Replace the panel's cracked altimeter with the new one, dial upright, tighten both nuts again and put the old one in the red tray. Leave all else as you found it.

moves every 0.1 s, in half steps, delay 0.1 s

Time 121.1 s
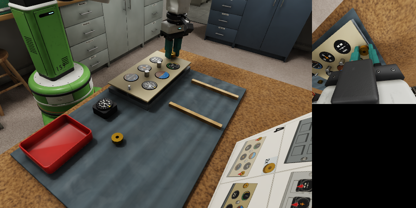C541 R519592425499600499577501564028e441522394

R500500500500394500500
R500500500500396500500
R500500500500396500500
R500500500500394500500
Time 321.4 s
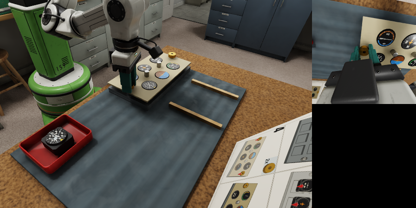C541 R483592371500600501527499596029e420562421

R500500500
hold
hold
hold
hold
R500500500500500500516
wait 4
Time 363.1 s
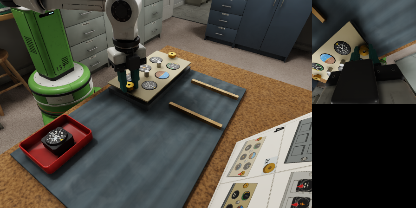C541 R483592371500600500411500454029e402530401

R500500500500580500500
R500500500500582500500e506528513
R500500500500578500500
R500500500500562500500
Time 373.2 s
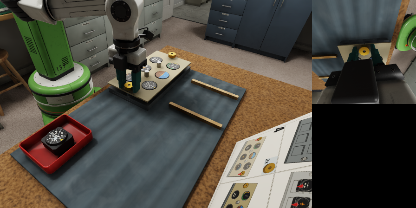C541 R483592371500600500411500545039e405540406

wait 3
R500498500500484500500
R500498500500464500500
R498500500500436500500e490472488
R500500500500410500500
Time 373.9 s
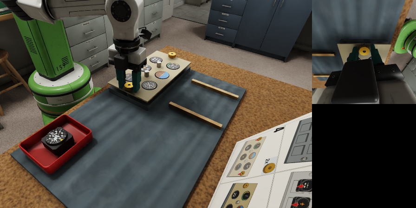C541 R483592371499600500406499534039e405539405

R500498500500398500500e487458481
R500498500500394498500
R500498500500394498500
R500500500500396500500e495460483
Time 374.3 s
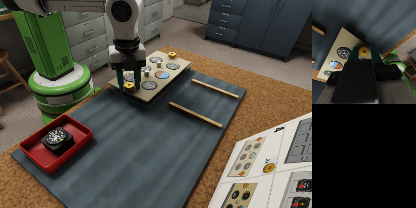C541 R483592371500600500407500464039e402531401

R500500500500396500500
R500498500500394500500
R500498502500394500500e501462486
R500498500500396500500
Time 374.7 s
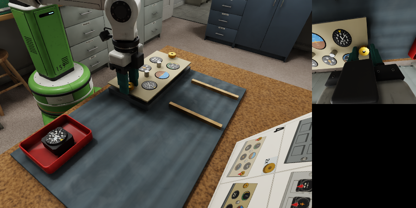C541 R482592371500600500459500409039e402523398

R500500500500396500500
R500500500500394500500e506468489
R500498500500394500500
R500498500500396500500
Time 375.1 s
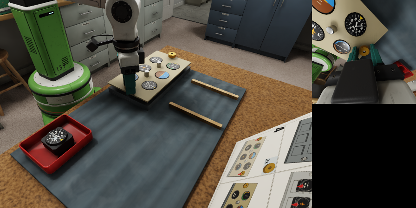C541 R482592371500600500536500407039e402516396

R500500502500396500500e506470491
R500498500500394500500
R500498500500394500500
R500500500500396500500e507474493
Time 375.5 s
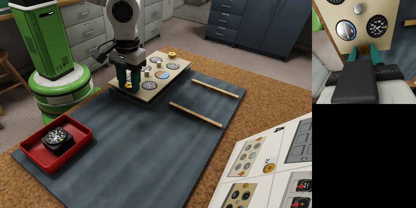C541 R483592371500600500591500459039e403509394

R500500500500396500500
R500498500500400500500
R500498500500422500500
R500498500500450500500
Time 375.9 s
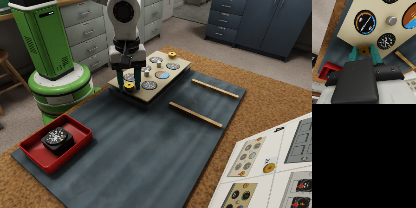C541 R483592370500600500594500533039e405504392

R500500500500476500500e502492498
hold
hold
hold
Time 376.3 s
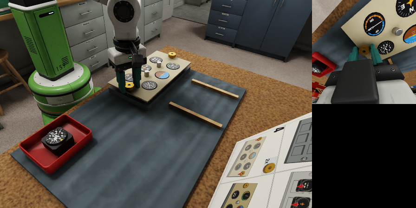C541 R483592370500600500584500555039e406502392

hold
R500500502500500500493
hold
R498500500
hold
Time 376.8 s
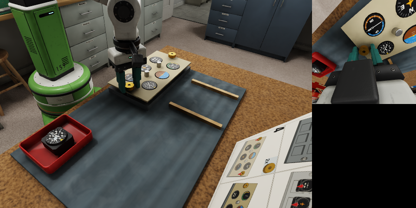C541 R483592371500600500584500554036e406502392

R500500500500500500493
hold
R500498500500500500493
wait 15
R500498500500506500500
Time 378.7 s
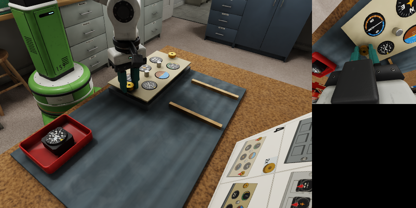C541 R483592371500600500584500554028e405503392

R500498500500520500500
R500498500500528500500
R500498500500530500500
R500498500500532500500
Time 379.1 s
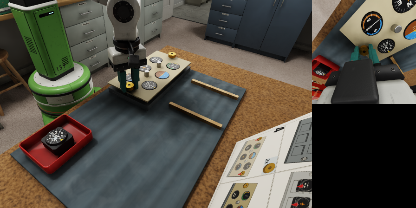C541 R483592371500600500590500544028e405503392

R500498500500532500500
R500498500500532500500
R500498500500532500500
R500498500500530500500
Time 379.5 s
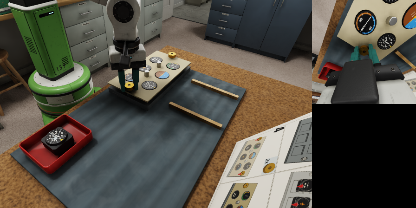C541 R483592370500600500598500522028e405505393

R500498500500530500500
R500498500500532500500
R500498500500532500500
R500498500500530500500
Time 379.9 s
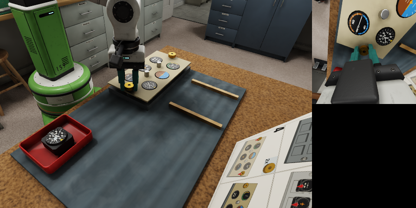C541 R483592370500600500600500499028e404507393

R500498500500530500500
R500498500500530500500
R500498500500532500500
R500498500500532500500
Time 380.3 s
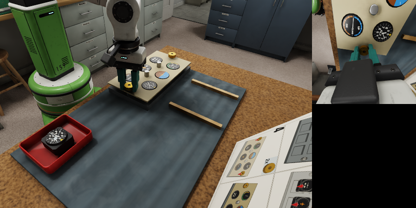C541 R483592370500600500597500476028e403509394

R500498500500530500500
R500498500500524500500
hold
hold
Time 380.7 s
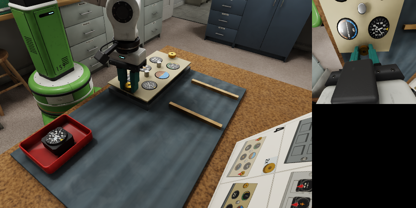C541 R483592371500600500590500456028e403511394

hold
R500498500500518500500
R500498500500550500500
R500498500500572502500
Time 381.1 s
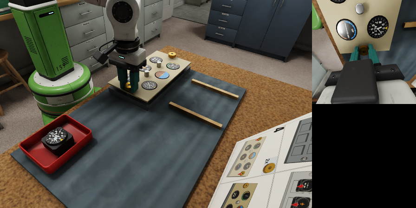C541 R483592371500600500587500450028e403512394

R500498500500578502500
R500498500500580500500
R500498500500580500500
R498498500500580500500
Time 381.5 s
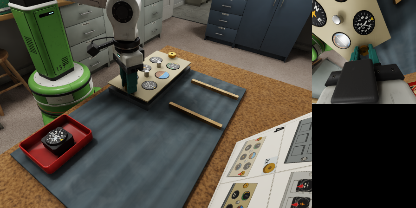C541 R482592371499600500547500412028e402518396

R500498500500580500500
R500498500500580500500
R500498500500578500500
R500498500500578502500
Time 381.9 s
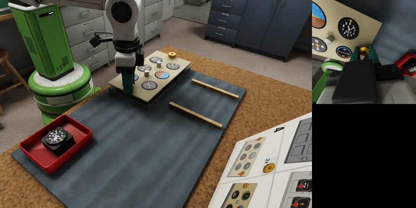C541 R482592371500600501489500401028e402524399

R500498500500580502500
R500498500500580500500
R500498500500580500500
R498498500500580500500
